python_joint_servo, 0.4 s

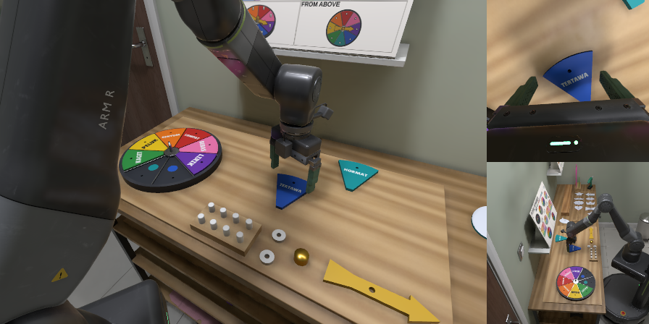R joints -33 45 85 0 49 21, 524 226 45, 0 0 -100, 21 -98 0, 110. Torso joints 405. Base. Camera 241 -153 444, 30 73 -61, 91 -41 -5
arm.servo_j([-0.581, 0.794, 1.491, -0.004, 0.857, 0.368])
arm.gripper.move(0.110)
torso.move(0.405)
base.move(0.000, 0.000, 0.000)

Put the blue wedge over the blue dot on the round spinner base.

arm.servo_j([-0.583, 0.833, 1.496, -0.004, 0.812, 0.370])
